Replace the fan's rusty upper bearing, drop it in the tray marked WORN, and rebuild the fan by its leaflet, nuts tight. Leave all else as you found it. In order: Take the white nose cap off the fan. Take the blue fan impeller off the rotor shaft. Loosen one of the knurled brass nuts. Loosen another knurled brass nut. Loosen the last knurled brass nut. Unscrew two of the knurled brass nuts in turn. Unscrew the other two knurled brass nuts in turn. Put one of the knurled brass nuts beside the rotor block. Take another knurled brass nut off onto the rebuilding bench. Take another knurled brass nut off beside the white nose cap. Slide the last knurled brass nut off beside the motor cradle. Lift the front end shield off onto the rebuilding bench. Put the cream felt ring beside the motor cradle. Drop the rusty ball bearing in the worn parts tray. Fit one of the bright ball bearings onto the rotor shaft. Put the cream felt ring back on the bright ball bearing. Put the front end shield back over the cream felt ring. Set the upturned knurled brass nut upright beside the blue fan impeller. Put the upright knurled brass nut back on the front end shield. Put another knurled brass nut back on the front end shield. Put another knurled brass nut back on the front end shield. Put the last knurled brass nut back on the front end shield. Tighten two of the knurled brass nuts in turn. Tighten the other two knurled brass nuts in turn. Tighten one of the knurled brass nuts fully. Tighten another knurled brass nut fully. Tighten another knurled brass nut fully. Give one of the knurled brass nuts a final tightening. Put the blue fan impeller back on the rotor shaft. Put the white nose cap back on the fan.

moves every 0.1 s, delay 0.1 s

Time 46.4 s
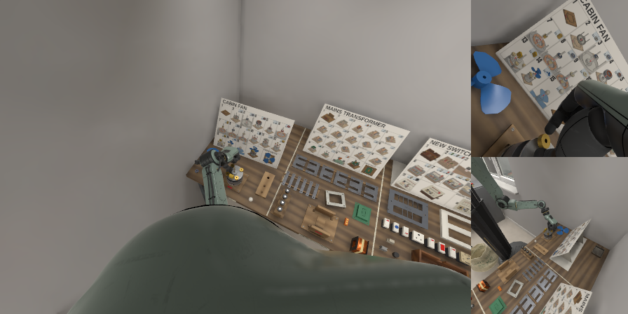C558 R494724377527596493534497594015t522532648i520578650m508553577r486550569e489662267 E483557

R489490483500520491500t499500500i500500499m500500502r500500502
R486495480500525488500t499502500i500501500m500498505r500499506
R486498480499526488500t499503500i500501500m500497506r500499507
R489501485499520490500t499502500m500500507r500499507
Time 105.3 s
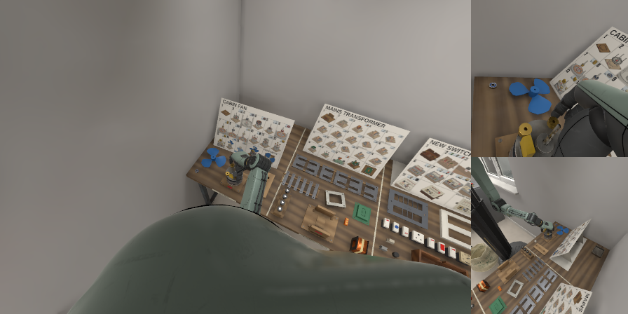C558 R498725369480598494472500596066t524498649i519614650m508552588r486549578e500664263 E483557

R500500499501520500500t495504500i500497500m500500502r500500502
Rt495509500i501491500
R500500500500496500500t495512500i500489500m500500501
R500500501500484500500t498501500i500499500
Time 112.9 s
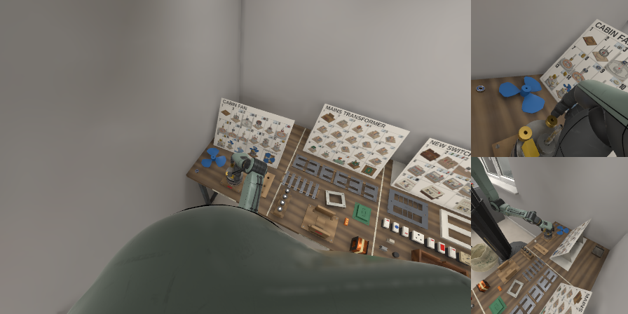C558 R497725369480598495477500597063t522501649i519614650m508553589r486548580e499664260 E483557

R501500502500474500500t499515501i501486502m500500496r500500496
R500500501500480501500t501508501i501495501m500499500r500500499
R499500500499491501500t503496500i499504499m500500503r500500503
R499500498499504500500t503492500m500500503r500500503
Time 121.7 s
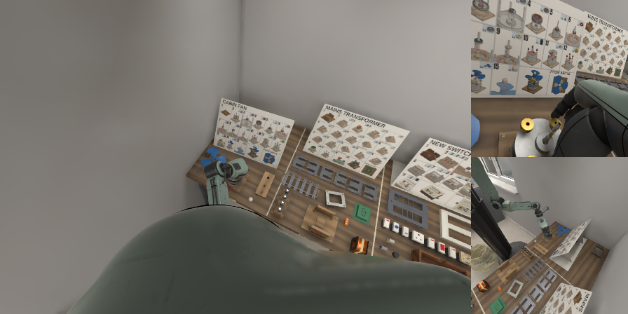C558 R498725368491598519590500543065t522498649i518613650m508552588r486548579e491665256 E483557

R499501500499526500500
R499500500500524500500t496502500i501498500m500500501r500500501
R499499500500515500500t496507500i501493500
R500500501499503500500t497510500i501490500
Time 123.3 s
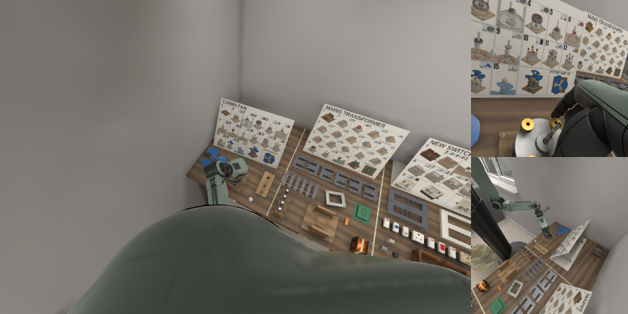C558 R498725368491598519590500543066t522498649i518613649m508552589r486548579e491665256 E483557

R499500500500526500500i500503500
R499500500499524500500t497502500i501496501m500500501
R499499501499515500500t497507500i502491501
R500499501499503500500t497510500i501488501
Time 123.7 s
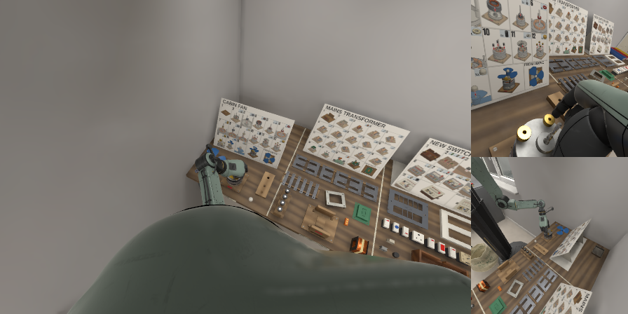C558 R497725368499598521600500505070t522495649i518616650m508552589r486548579e488662267 E483557

R501500499499489500500t499511500i501496500
R501500499500479500500t499500500i500499500
R501499499500475500500t498503501i501495501m500500498r500500498
R501500499500474500500t494508501i502487501m500500496r500500496
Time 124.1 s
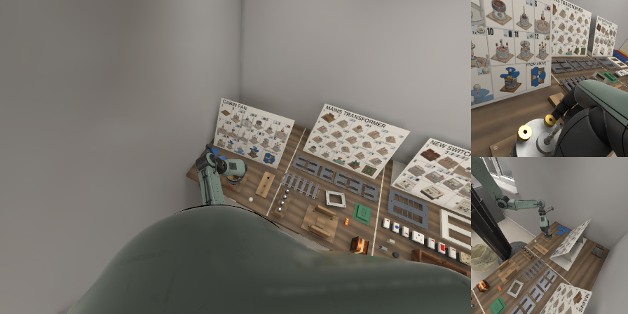C558 R498725368496598520599500517060t524503649i518611650m508552590r486548579e489663264 E483557

R501500500501473500500t494514501i502484501
R501500499501475500500t496512501i502488501
R501500499501485500500t500503500i500498500m500500501r500500501
R501500499501497500500t504496500i498504500m500500503r500500503
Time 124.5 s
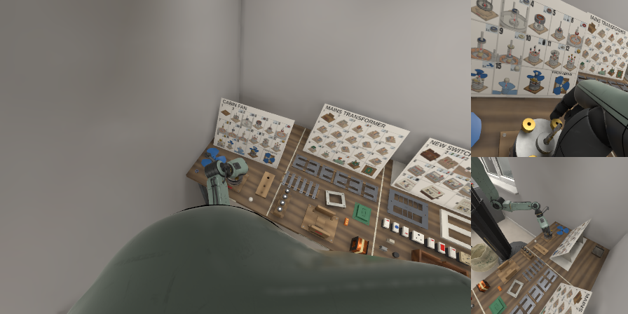C558 R498725368490598517585500552058t519503650i520607650m508552586r486548575e492665254 E483557

R499500500500510500500t504494500i498505500
R498500500500520500500t503495500i499504500
R498500501500524500500i500502500
R498500501500525500500t501498500i500503500
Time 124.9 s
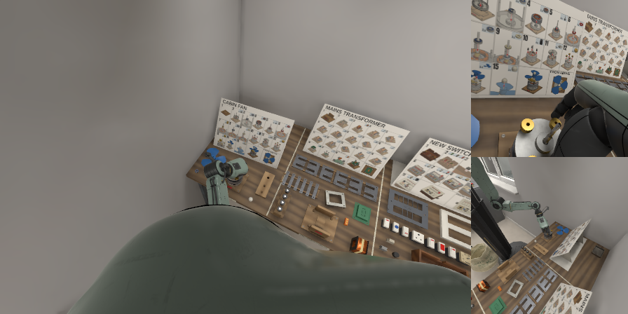C558 R498725368491598519591500542066t523498649i518613650m508552589r486548578e491665256 E483557

R499500500500526500500
R499500500499524500500t496500499i501499500m500500501r500500501
R499500501499515500500t496504499i501495500
R500499501499503500500t497507500i501491500r500500501
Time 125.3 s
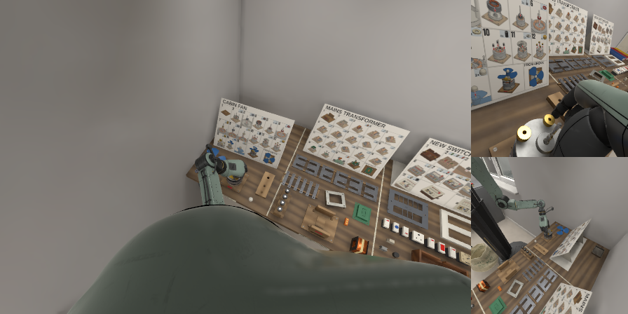C558 R497725368499598521600500505069t523496649i518615650m508552589r486548578e488662267 E483557

R501499499499489500500t499509500i501491500
R502500498500479500500t499505500i500502500
R501499499500475500500t499499500i501500500
R501499500500474500500t494504500i501494501m500500499r500500499
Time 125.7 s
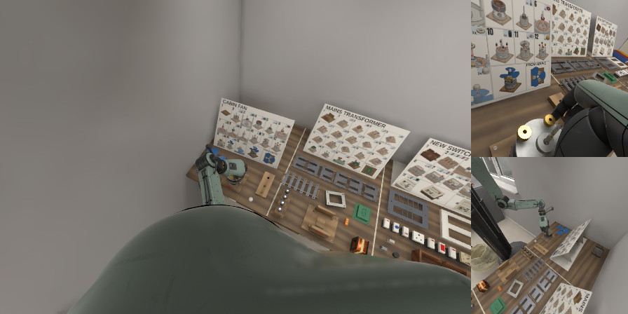C558 R498725368497598520599500517061t523501649i518610650m508552590r486548579e489663263 E483557

R502500500501474500500t495510501i502486501m500500496r500500497
R501501499501475500500t497511501i501488501m500500497
R501500499501485501500t502503500i501498500m500500501r500500501
R500500500500495501500t504496500i499505500
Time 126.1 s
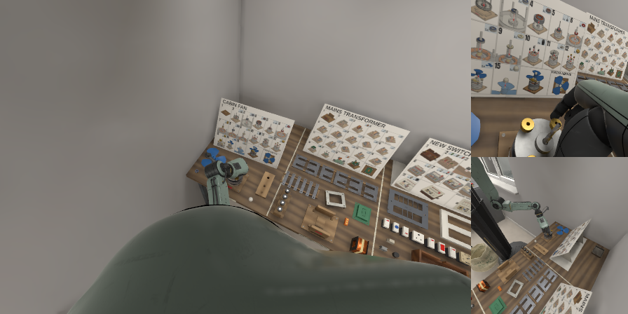C558 R498725368490598517585500552058t518503649i519608650m508552587r486548577e492665254 E483557

Rt504493499
Rt502494500i499505500
Rt500495500i500504500
Rt499496500i501504500
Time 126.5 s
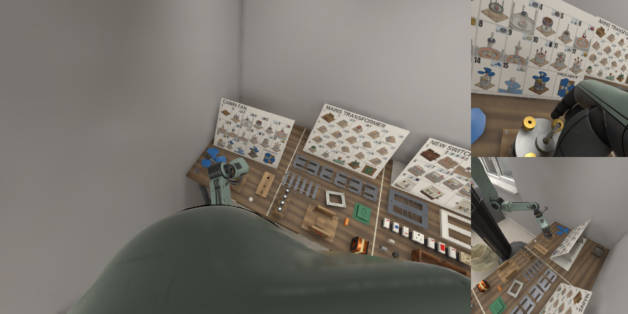C558 R498725368488598517583500556065t522499649i519613650m508552589r486548579e493665253 E483557

R500500500500502500500t498498500i501502500
R499500500500510500500
R498500500500520500500
R498500500500524499500
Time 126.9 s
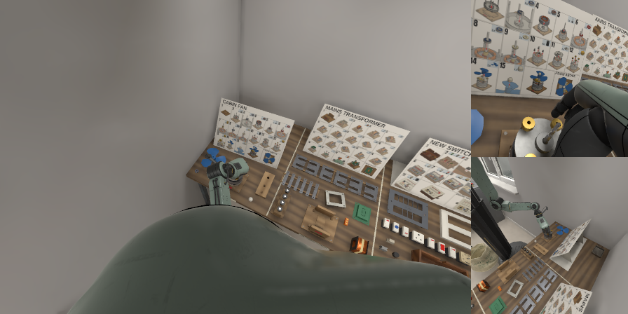C558 R498725368489598518586501551071t520495649i519617650m508552589r486548579e492665254 E483557

R498500500500525499500
R499500500500526500500
R499500501499524500500t499502500i500499500
R499500501499514500500t499505500i500495500
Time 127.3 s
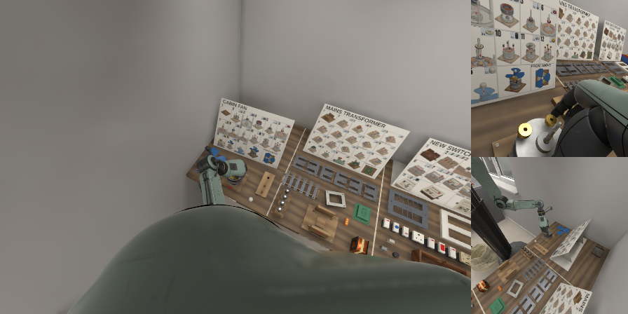C558 R497725368497598521599500515070t520495649i519616650m508552589r486548579e489663264 E483557

R500500500499503500500t500508500i500492500
R501500499499490500500t500510500i500490500
R502499499500480500500t500501500i500499500
R501499499500475500500t499504501i501496501m500500499r500500499
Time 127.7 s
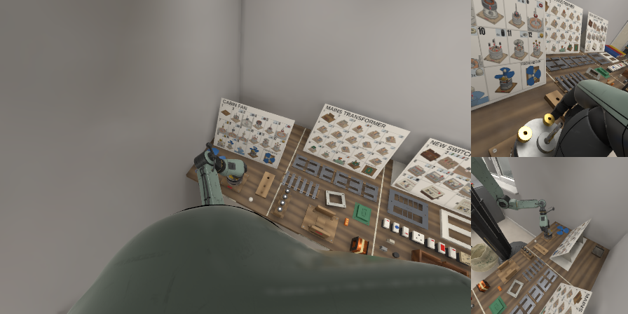C558 R498725368498598520600500509060t520503649i519610650m508552589r486548579e488663266 E483557

R501499499500473500500t495511501i502490502m500500496r500500496
R501500500501473500500t496516501i502484502
R501500500501476500500t497512500i501488501m500500498r500500498
R501500499501485500500t500503500i500498500m500500502r500500502
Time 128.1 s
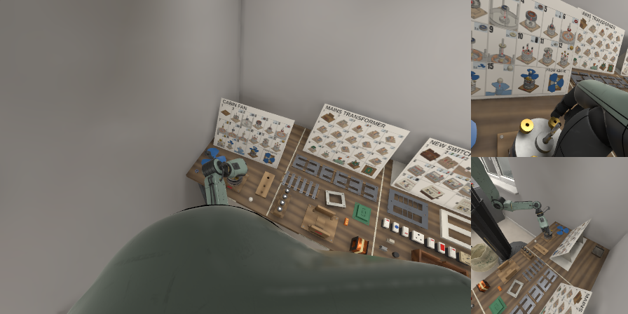C558 R497725368491598518589500545062t521501649i519611650m508552586r486548576e492665256 E483557

R501500499501497501500t504495500i499505499m500500503r500500503
R499500500500510501500t504493500
R498500500500521500500i499505500
R498500501500525500500t500497500i499503500
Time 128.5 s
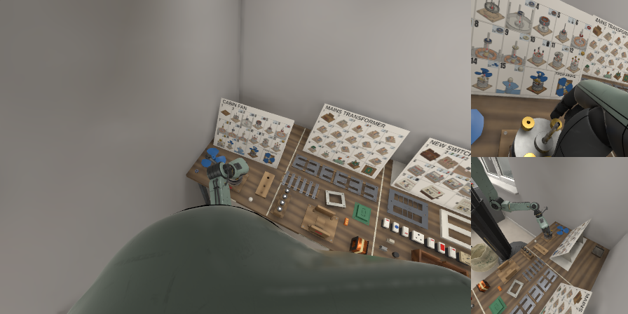C558 R498725368489598518586500551063t522501649i519612650m508552588r486548578e492665254 E483557

R499501501500526500500t500497500i499503500
R499500500499526499500
R498500500499524499500t497501500i501500500m500500501r500500501
R499500501499515500500t498505500i502495500
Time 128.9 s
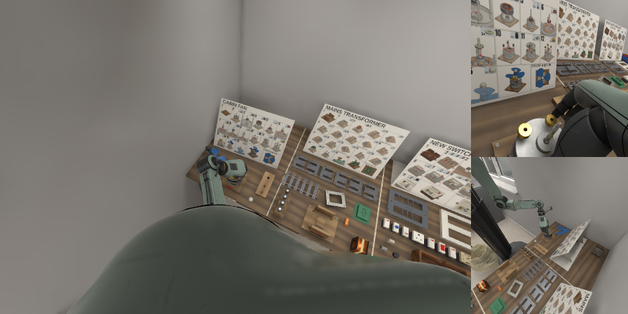C558 R498725368497598521599500515069t522496649i518616650m508552588r486548578e489663264 E483557

R500500501499503500500t498509500i502492500
R501499500500490500500t499510500i500490500
R502499498500480500500t499499500i500499500
R502499499500475500500t499502500i501495501m500500498r500500498
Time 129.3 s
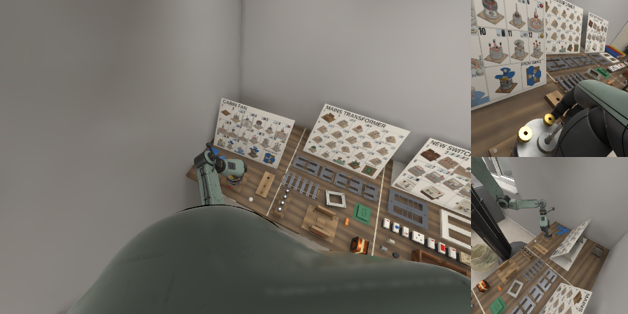C558 R498725368498598520600500509059t521504649i519610650m508552589r486548579e488663266 E483557

R501500499500473500500t494509501i502490502m500500496r500500496
R501500499501473500500t495516501i503486502
R501500499501475500500t496512501i502489501
R501500499500485500500t500502500i500498500m500500501r500500501
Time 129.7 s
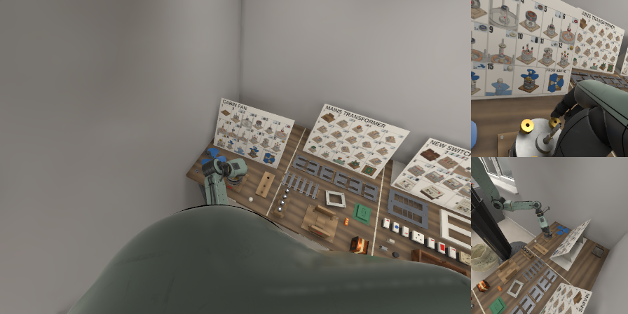C558 R498725368491598518589500545062t522501649i519610650m508552586r486549576e492665256 E483557

R501500500500497501500t504495499i498504499m500500503r500500503
R499500500501510501500t505493499i498506499
R498500500501520500500t503494500
R498500500500525499500i499503500
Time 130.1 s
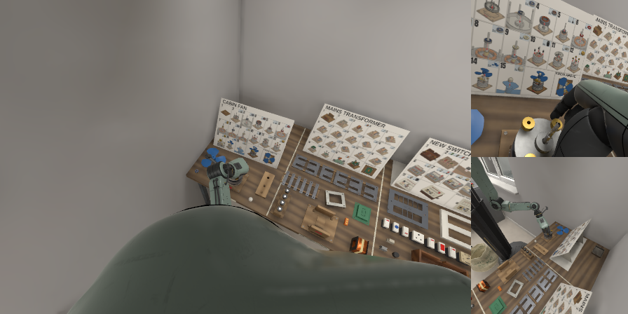C558 R498725368489598518586500551063t522500649i519611650m508552588r486548578e492665254 E483557

R499500500499526500500t500497500i499503500
R499500501499526500500t500499500
R499500501499524500500t496500499i501498500m500500501r500500501
R499500500499515500500t496504499i501494500
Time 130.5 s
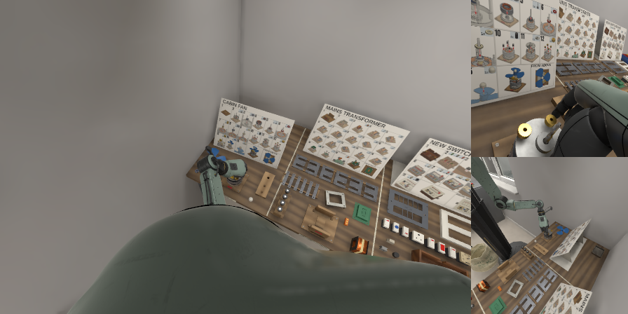C558 R498725368497598521599500515069t523496649i518616650m508552588r486548578e489663264 E483557

R499500500499503500500t497508500i502491500
R500499500500489500500t499510500i501495500
R502499499500479500500t500506500i501500500
R502499499500475500500t499501500i501497501
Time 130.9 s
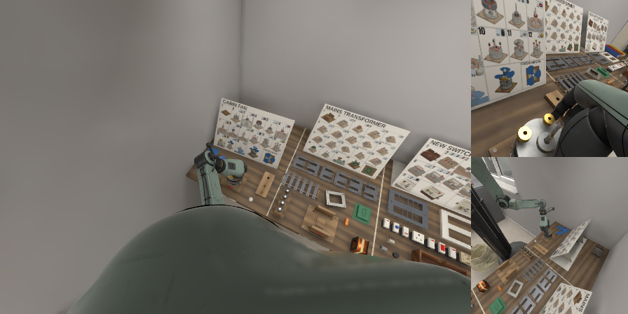C558 R497725368498598520600500509060t520503649i519610650m508552589r486548579e488663266 E483557

R501500500500474500500t495505500i502491501m500500499r500500499
R502500500501474500500t494512501i502484501m500500496r500500497
R502500499501475500500t496512501i501487501m500500497
R501500499501485500500t501504500i500498500m500500501r500500501
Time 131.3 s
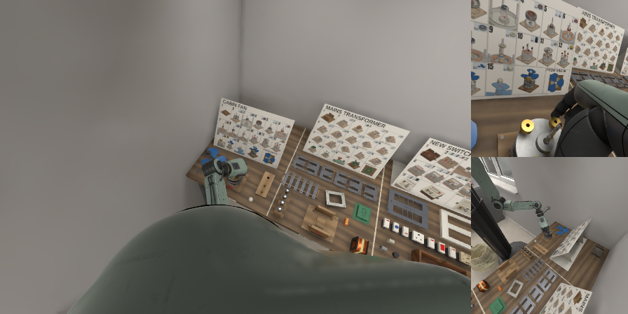C558 R498725368491598518589500545062t521500648i519610650m508552588r486549578e492665256 E483557

R500500499501497500500t505496500i499505500
R498500500500510500500t505493499i499506499
R498500500500520500500t504494500i499505500
R498500501500525500500i499503500
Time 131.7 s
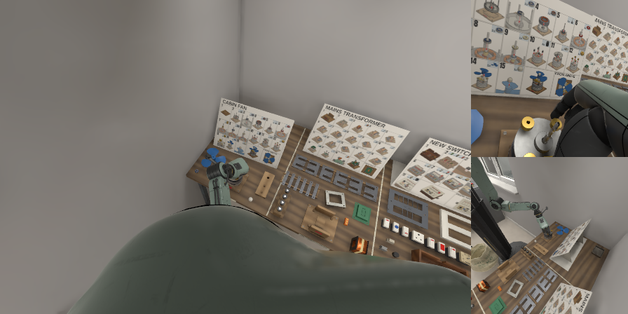C558 R498725368489598518586500551062t522501649i519612650m508552589r486548579e492665254 E483557

R499500501500526500500t501496500i500504500
R499500500499526500500t499496500i500504500
R499500500499524500500t496504500i501497500m500500501
R499500501499514500500t496509500i501492500
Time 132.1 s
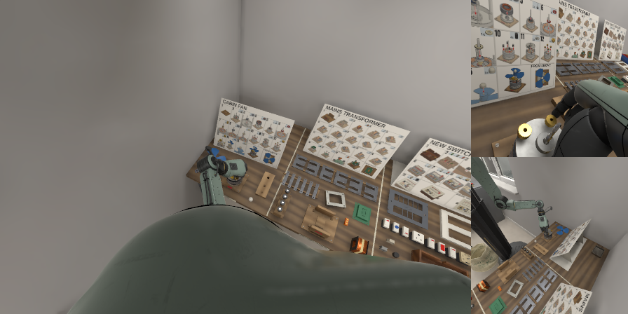C558 R497725368497598521599500515070t523496648i519617650m508552589r486549579e489663264 E483557

R499500500499503500500t498513500i501488500
R501499500500490500500t499505500i500495500
R502499499500479500500t500505500i500499500
R502499499500475500500t498505500i501494501m500500499
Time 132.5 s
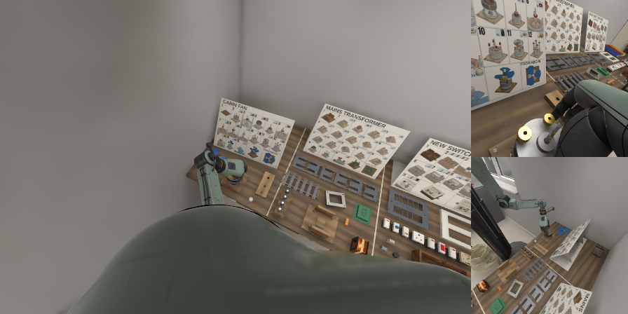C558 R497725368498598521600500508058t521504648i519610649m508552590r486549579e488663266 E483557

R501500499500474500500t493511500i502487501m500500496r500500497
R502500498500473500500t489517500i503480501r500500496
R502500496500475500500t492514500i502485501m500500498r500500498
R503500496501484500500t498504500i499499500m500500502r500500501
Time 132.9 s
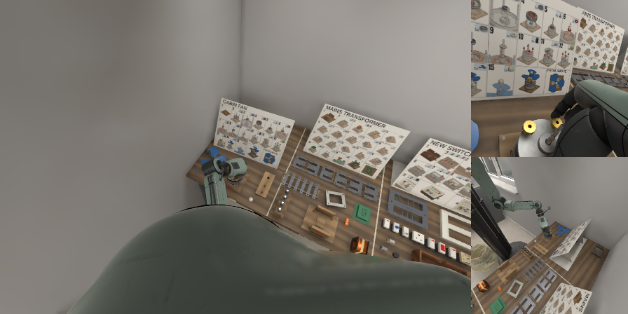C558 R497725369491598518590500545058t527503649i520608650m508552587r486549577e492665256 E483557

R504501497501496500500t503495500i498514499r500500503
R502501500500510500500t504494500i498515499
R500501500500520500500i498510499m500500501
R499501500500524499500t501497500
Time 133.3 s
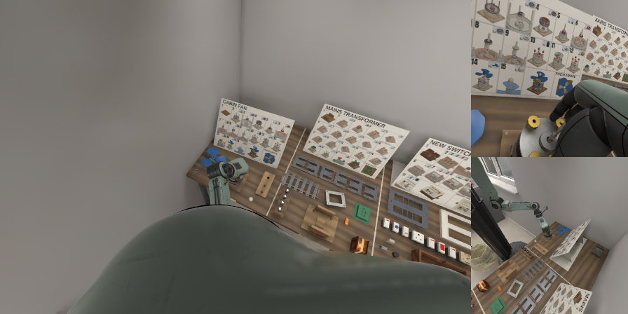C558 R497725368489598518586500550060t527503649i520610650m508552588r486549579e492665254 E483557

R499499500500526499500t501498500i499504500
R499499500500526500500t498494500i500506500
R498500501499524500500t495495500i501503500m500500501r500500501
R499500501499515500500t494498500
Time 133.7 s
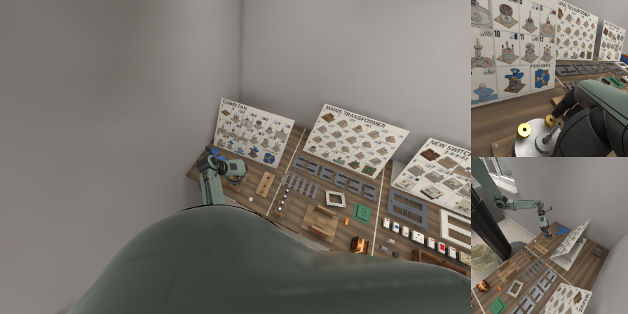C558 R498725368497598521599500515069t527497649i518617649m508552589r486549579e489663264 E483557

Rt495501500i501498501
R500500500
Rt498501500
Rt498502500i500498500
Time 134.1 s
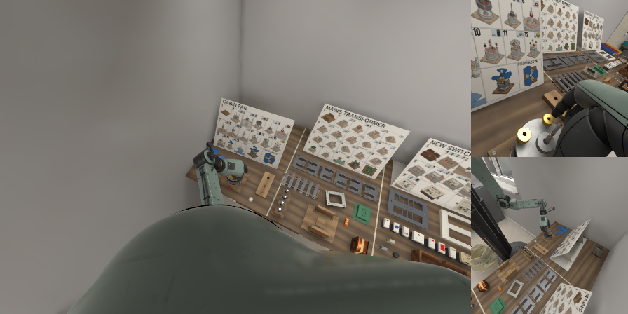C558 R497725368500598521600500502071t521495649i519618650m508552590r486549580e487662268 E483557

Rt499506500i500494500
Rt499509500i500491500
Rt500510500i500490500
Rt500502500i500499500
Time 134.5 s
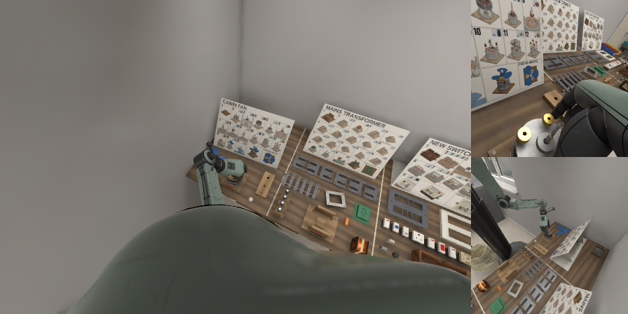C558 R497725368500598521600500502062t520501649i519611650m508552590r486549580e487662268 E483557

Rt500505501i501495501m500500498r500500498
Rt500510501i501490501m500499496r500500496
Rt500514501i501486501
Rm500500496r500500496
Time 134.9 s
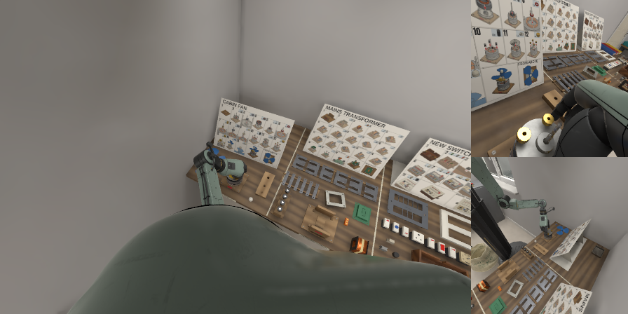C558 R497725368500598521600500502057t520505649i519609650m508552588r486549578e487662269 E483557

Rt499513500i502486501m500500496r500500497
Ri502487500m500500496r500500497
Rm500500496r500501497
Rm500500496r500501497
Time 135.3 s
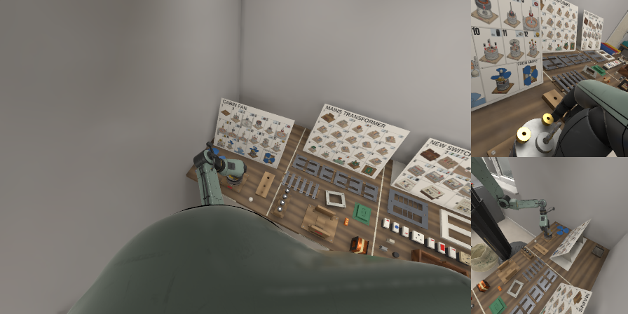C558 R497725368500598521600500501054t521506649i519607650m508552583r486549574e487662269 E483557

Rt498513500m500500496r500501497
Rm500500497r500501497
Rt497512500m500501497r500501497
Rr500501498
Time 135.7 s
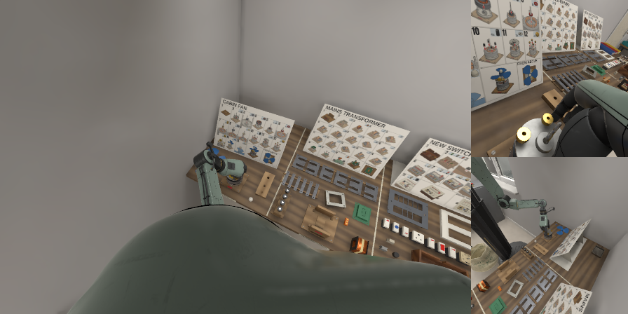C558 R497725368500598521600500501054t521506649i518606650m508552578r486550570e487662269 E483557

Rm500502499r500501498
Rm500501499r500501499
hold
hold
Ri503488501
hold
Rt497512500
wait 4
Rt497512499
hold
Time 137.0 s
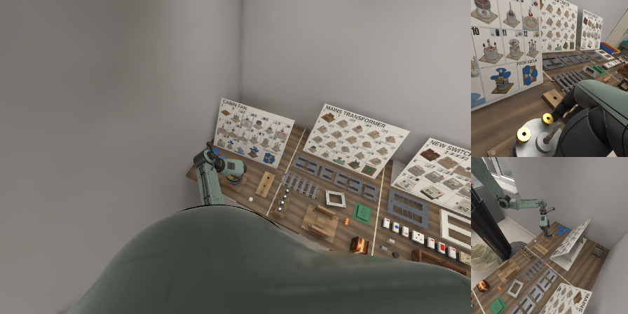C558 R497725368500598521600500501055t520506649i519607650m508554576r486552567e487662269 E483557

hold
Rt496512500
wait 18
R501500501500497500500
R501500500500488500500
R501499500500478500500t496513500
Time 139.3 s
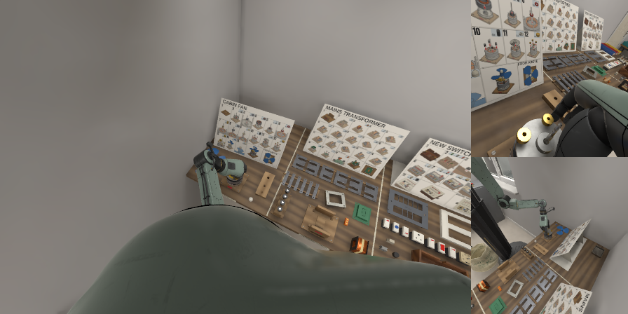C558 R498725368499598521600500503056t520506649i518607650m508554576r486552567e487662269 E483557

R502499500500474500500t494513500
R501500499500472500500t488514499i504485501
R501500497500472500500t485515499
R503500494500474500500t491509500i501490501
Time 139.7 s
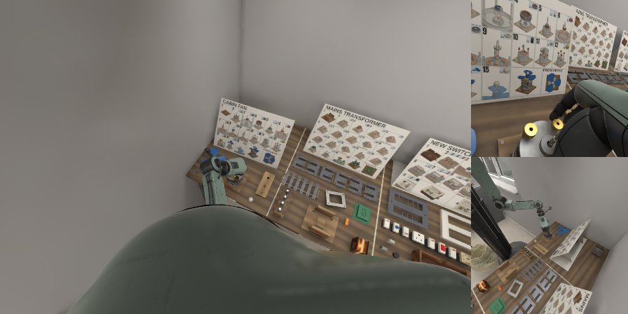C558 R497725369492598519592500539052t526507649i521603651m508554576r486552567e491664259 E483557

R504502494500484500500t498498500i499507500
R504502496500496500500t502496500i498514499
R503501499500509500500t503497500i498512499
R501501500500519500500t502498500i499508499
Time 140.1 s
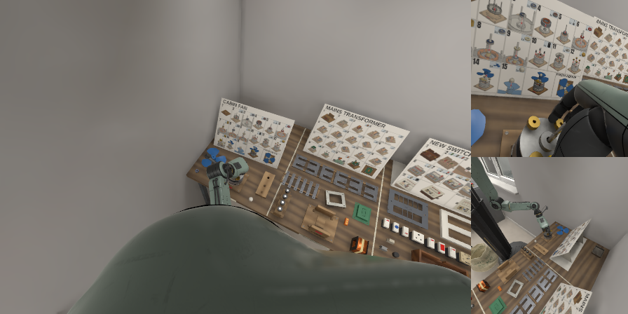C558 R498725368489598517585500553057t526504649i521605651m508554575r486552567e492665254 E483557

R499501500500524500500t501499500
R498499500500526500500t501500501i499503500
R499499500500527500500t500497501i499505500m500499504r500499504
R499500500499524500500t493501500i499499500m500499514r500497513
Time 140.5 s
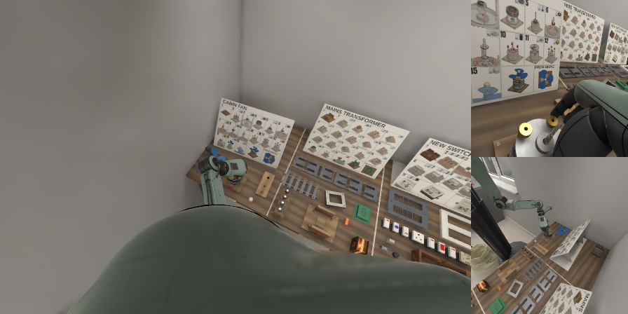C558 R498725368496598521598500519065t527500649i520614650m508554576r486552567e490664261 E483557

R499500501499514500500t493507500i500492501m500499512r500497511
R499500501499503500500t495514500i501485501m500500504r500499504
R500500500499490500500t498497499i500501499m500500503r500500502
R501499499500480500500t499496499i500502499
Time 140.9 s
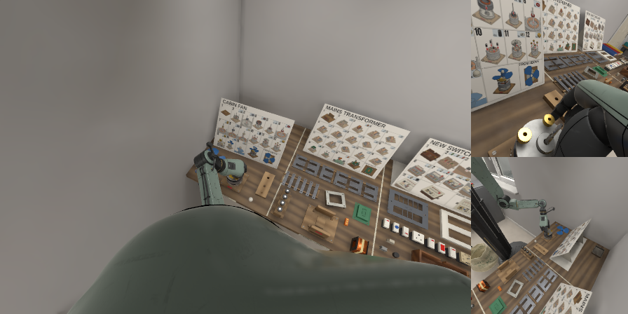C558 R498725368499598520600500505057t521505650i519609651m508552586r486549577e488662268 E483557

R501499499500475500500t497502500i501496501m500500502r500500501
R501500499500474500500t497513501i501489502m500500496r500500497
R502500499501474500500t497517501i501485502m500500496
R502500499501475500500t498513501i501490501m500500498r500500498
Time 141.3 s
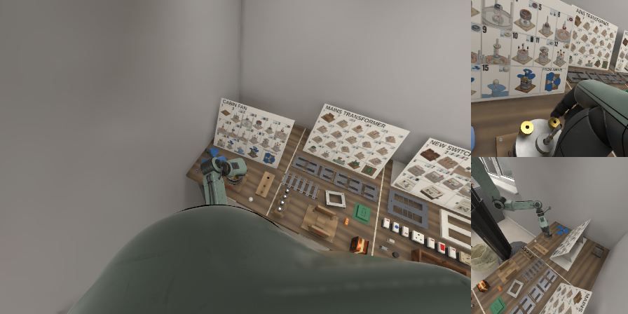C558 R498725368492598518592500540062t522500649i519611650m508552586r486549577e491664259 E483557

R502500499500485500500t499503500i500498500m500500502r500500501
R502500499500497500500t501496499i500505499m500500503r500500503
R500501500501510500500i499506499
R499501500501520500500t501496500
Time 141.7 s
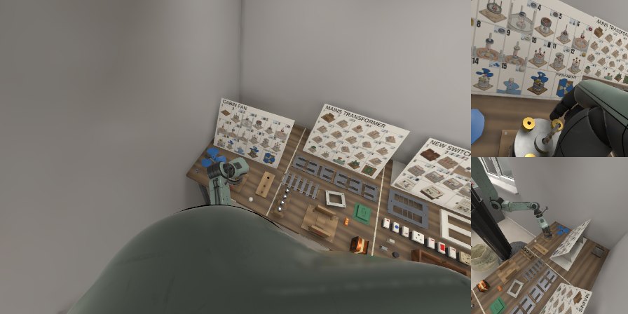C558 R498725368489598517585500553061t521501649i520610650m508552588r486548578e492665253 E483557

R498500500500524500500t500497500i499503500
R498499501500526500500t501497500i500503500
R498500501500526500500
R498500501499524500500t498503500i501499500m500500502r500500501
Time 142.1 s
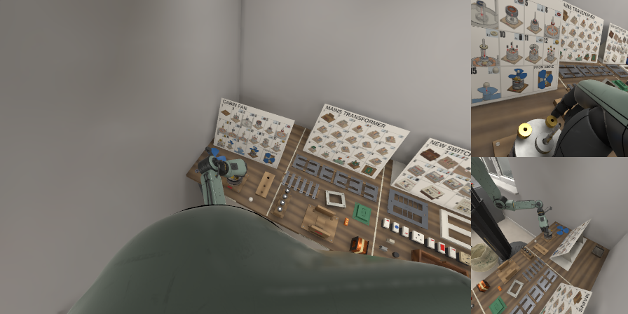C558 R498725368496598521598500519068t522496649i519615650m508552588r486549579e490664261 E483557

R499499500499515500500t497507500i500495500
R500499500499503500500t498510500i500492500
R501500500499490500500t499506500i500491500
R502500499500480500500t500505500i500496500
